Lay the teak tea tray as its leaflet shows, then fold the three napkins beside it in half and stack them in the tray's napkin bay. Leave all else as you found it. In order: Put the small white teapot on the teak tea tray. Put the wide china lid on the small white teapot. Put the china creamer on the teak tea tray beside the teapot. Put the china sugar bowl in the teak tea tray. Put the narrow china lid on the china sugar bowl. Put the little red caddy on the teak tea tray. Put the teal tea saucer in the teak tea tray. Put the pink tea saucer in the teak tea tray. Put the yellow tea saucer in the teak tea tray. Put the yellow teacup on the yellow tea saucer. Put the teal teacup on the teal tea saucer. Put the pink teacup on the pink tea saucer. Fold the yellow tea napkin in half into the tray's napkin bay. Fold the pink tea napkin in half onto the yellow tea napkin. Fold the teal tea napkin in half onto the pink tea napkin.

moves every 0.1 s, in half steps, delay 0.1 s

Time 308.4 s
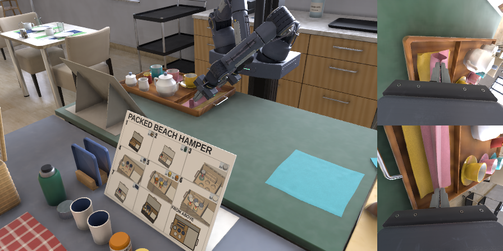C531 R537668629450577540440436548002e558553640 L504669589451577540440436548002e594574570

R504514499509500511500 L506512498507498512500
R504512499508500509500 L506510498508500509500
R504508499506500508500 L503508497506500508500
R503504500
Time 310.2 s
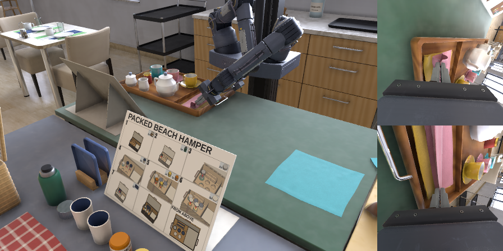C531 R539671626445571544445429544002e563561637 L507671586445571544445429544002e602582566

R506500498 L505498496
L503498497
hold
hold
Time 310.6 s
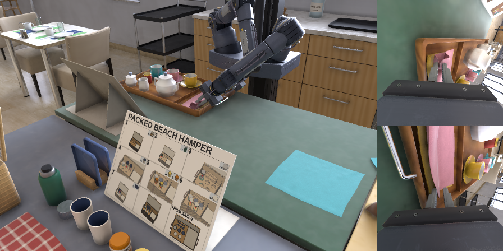C531 R540671626445571545445429544012e563561637 L508671585445571544445429544012e602582566

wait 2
R501498502
R504494499 L503494500
R511488494 L509486495
R515480490 L515478490
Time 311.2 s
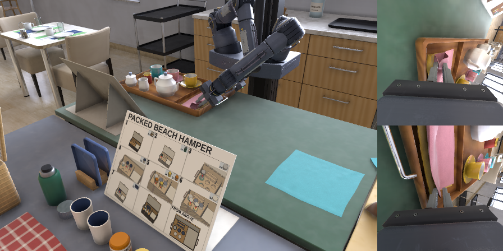C531 R541671625445571545445429544012e564561637 L509671585445571544445429544012e603581566

R520476486499500498503 L521476488499500498503
R525476480494500492500e488482507 L526478481494500492500
R530482476487500484507 L528482475487500484506
R530488473482500478500 L528488475484500480500
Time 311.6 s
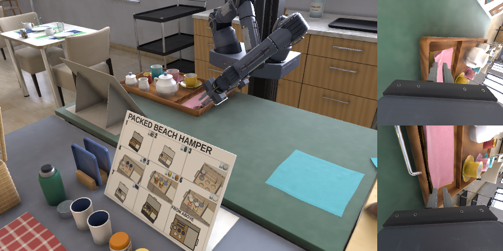C531 R547666621449575541441434547019e562557639 L514666580448575541441434547018e605574567

R531492472481500477503 L530492473481500477504
R530494468480500475500 L532494469480500475500
R531496465480500475500 L531494465480500475500
R528500459482500478500 L530500460482500478500
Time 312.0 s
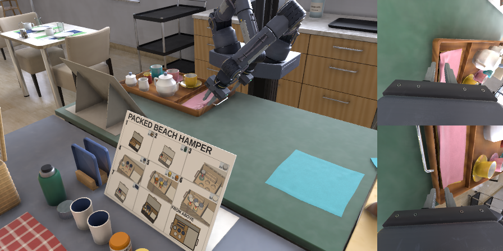C531 R553665614463588530431452555022e557551641 L520665573462588530432452555022e600563573

R528504455485500481504 L528504455485502481504e483488511
R530506448486502483500 L527506447485502481500e484498505
R528508446485502484500 L527508445485500481500
R527510445485500484500 L526508446486500483500
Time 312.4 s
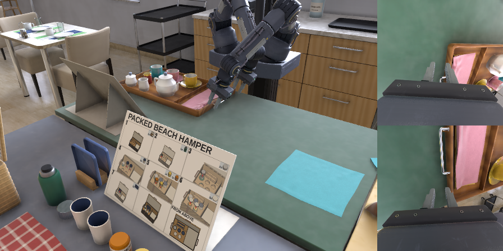C531 R559666603474594521427467560026e554553640 L526666562474594520427467559026e597561575

R528508446485500481504 L527508447486500483504
R527508445485500481500 L527508445486500483500
R526508446486500483500 L526508446486502483500
R528508446486500483500 L527508445486502483500
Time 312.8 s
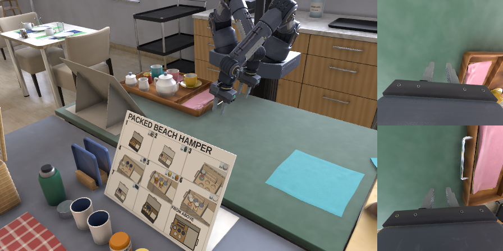C531 R565668591487598511424482562030e551556637 L532668551486598512424482562030e593562576

R527508447486502483503 L527506447486500483503
R525506451487502484500 L523506453487500484500
R520504461490500488500 L518504462487500487500
R514502473491500492500 L514504473490500490500
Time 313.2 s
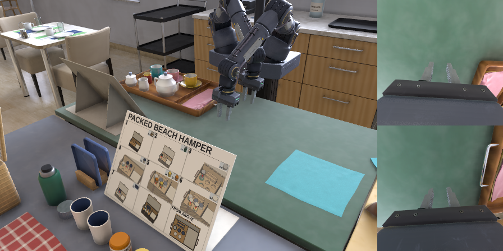C531 R570670580497600503423496564033e548561634 L537670540497600503423496563033e589564577

R511500481492500493500 L511502481495500494500
R507500492 L505498491497500497500
R500500497499500498504 L503498497499500498504
hold
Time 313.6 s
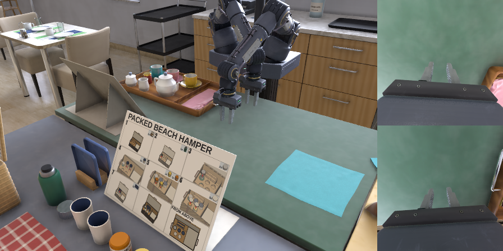C531 R571670578500600500423500564033e548562634 L538670537500600500423500564033e588565577

R500498503 L500498503
hold
R500498503500500500497
L500498503500500500497
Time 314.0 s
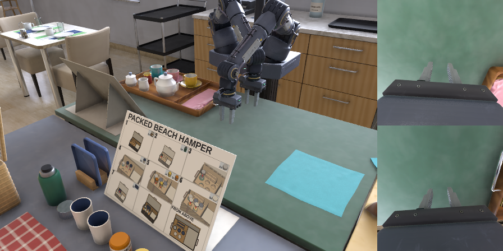C531 R571670578500600500423500564037e548562634 L538670537500600500423500564037e588565577

hold
R500498503500500500507
hold
hold
B501502500
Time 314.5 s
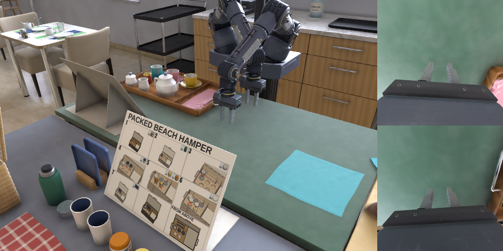C531 R571670578500600501423500564034e548562634 L538670537500600500423500564034e588565577

B503507500
B507515500
B511524500
B515533500
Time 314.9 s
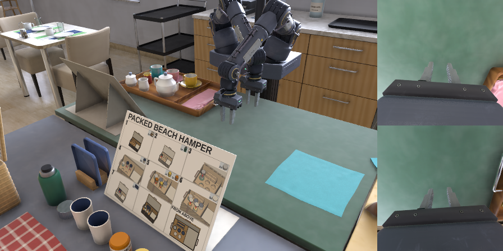C531 R574670572500600500423500564034e550562628 L540670532500600500423500564034e591565571

B518540500
B522546500
B524552500
B526558500
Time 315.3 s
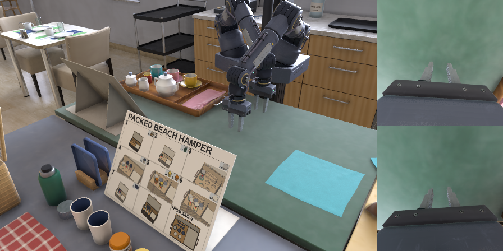C531 R581670557500600500423500564034e559562610 L548670517500600500423500564034e600565553

B528562500
B530565500
B531566500
B531567500
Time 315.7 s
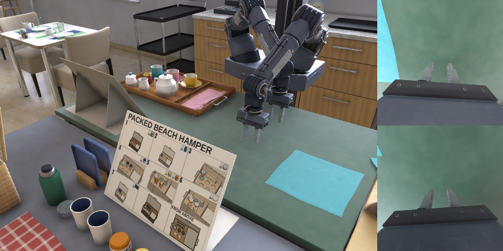C531 R596670528500600500423500564034e573562584 L563670488500600500423500564034e613565527

B530566500
B529565500
B529563500
B528559500
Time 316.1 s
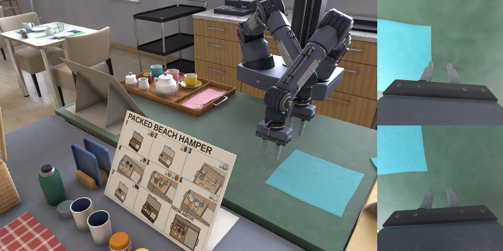C531 R608670505500600500423500564034e586562558 L574670465500600500423500564034e626565500

B525553500
B522548500
B518541500
B515534500
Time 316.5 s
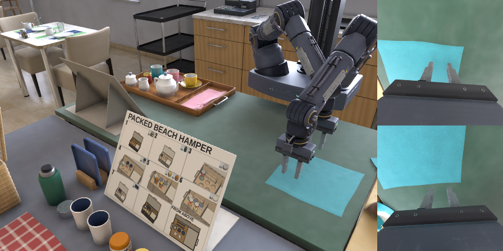C531 R618670483500600501423500564034e596561538 L585670443500600501423500564034e636565481

B512527500
B508518500
B504509500
hold
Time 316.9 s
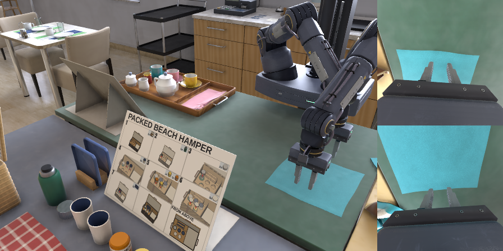C531 R623670473500600501423500564034e600561530 L590670433500600501423500564034e640565472

hold
hold
hold
R500504500 L500504500
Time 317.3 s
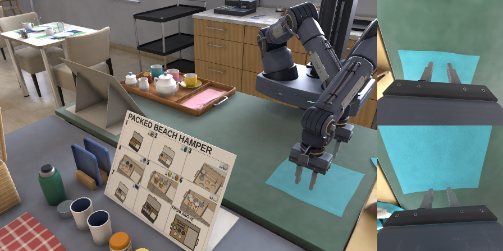C531 R623670473500600500423500564034e600562530 L590670433500600500423500564034e640565472

R498512501 L498510501
R497520503 L497518503
R498526501 L498526501
R498526501 L498528501
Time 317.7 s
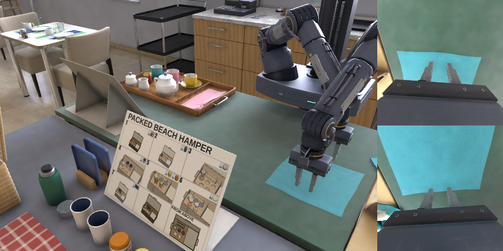C531 R623673473500600501423500564034e600564528 L590673433500600501423500564034e639568472

R498528501 L500526500
R498522501 L498522501
R500516500 L498514501
L500506503
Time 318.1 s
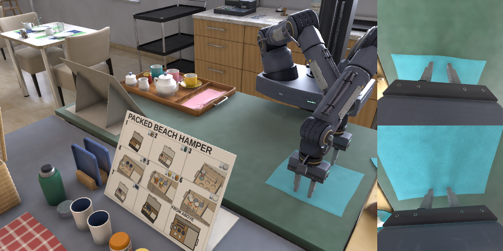C531 R623679473500600501423500564034e600568527 L589679433500600501423500564034e637571471

R500500503
hold
hold
hold
R500502503498500501500 L498502501498500501500
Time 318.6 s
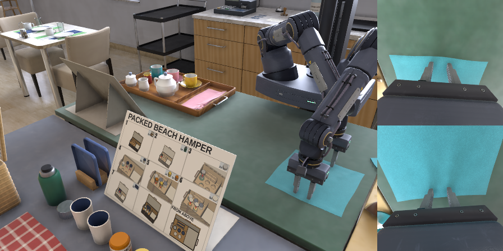C531 R623679473500600501423500564034e600568527 L589679433500600500423500564034e638571471

R500504503 L498504501
R500506503 L500506503
R500508503 L500506503
R500510503 L500508503
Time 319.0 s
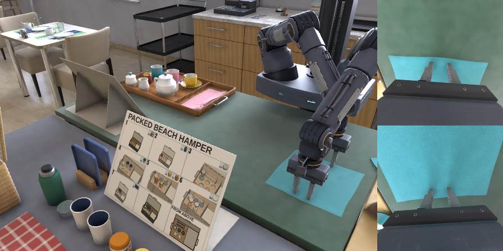C531 R623680473500600500423500564034e601568527 L589680433500600500423500564034e637572471

hold
R500508503
L501506504
R500506503
L501504504
hold
R500504503500500500495 L500504503500500500494
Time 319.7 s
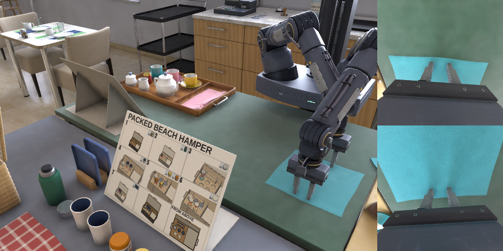C531 R623680473500600500423500564034e601568527 L589680433500600499423500564034e637572471

hold
R500506503498500501495
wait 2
L501506504
R498506504500500500496 L501506504500500500497
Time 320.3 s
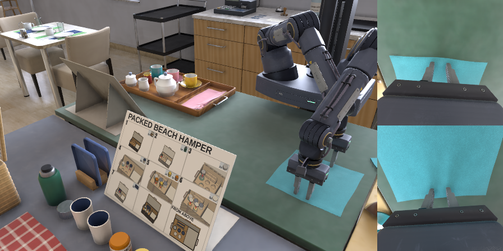C531 R623680473500600499423500564030e601568527 L589680433500600499423500564029e637571471

L501504504
R498506504500500500496
hold
hold
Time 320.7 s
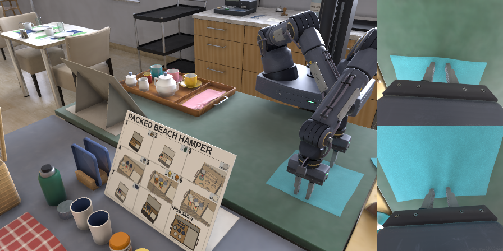C531 R623680473500600500423500564027e601568527 L589680433499600499423500564027e637571471

L501506504
R500506503500500500495 L501506504502500499495
hold
hold
L501504504
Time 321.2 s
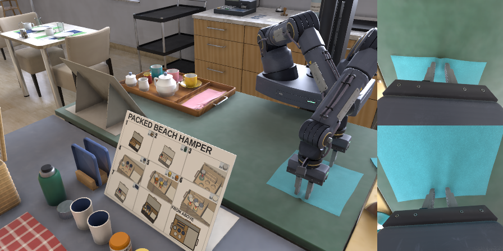C531 R623680473500600500423500564027e601568527 L589680433500600500423500564023e637572471

hold
L501506504
hold
L501506504500502500504
R498506504500500500496 L501504504500502500496
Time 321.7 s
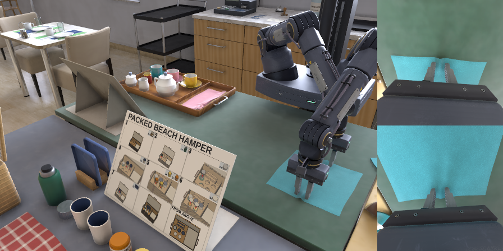C531 R623680473500600500423500564023e601568527 L589680433500600499423500564023e637572471

hold
hold
L501506504
R500506503500500500495 L501506504500500500495
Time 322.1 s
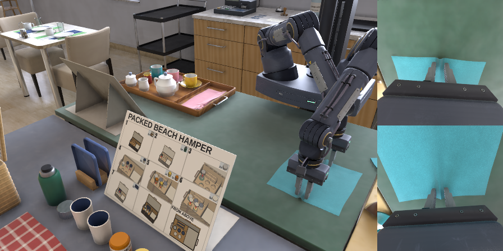C531 R623680473500600500423500564020e601568527 L589680433500600499423500564020e637571471

hold
R500506503500500500496 L501506504502500499496
hold
R498506504500500500496 L501504504500500500496
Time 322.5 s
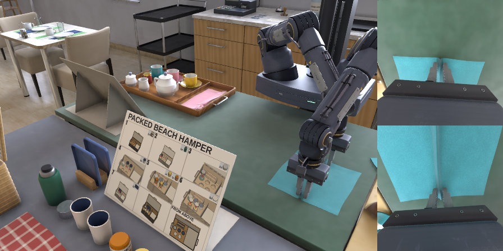C531 R623680473500600500423500564013e601568527 L589680433500600499423500564013e637572471

hold
R500506503500500500497 L501506504500500500497
hold
hold
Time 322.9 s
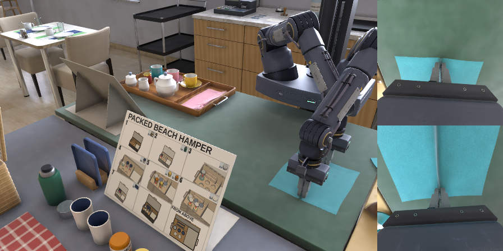C531 R623680473500600500423500564003e601568527 L589680433500600499423500564004e637571471

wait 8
L500504503
hold
L501506504
hold
hold
hold
hold
hold
hold
hold
L500504503
hold
L501506504
hold
hold
hold
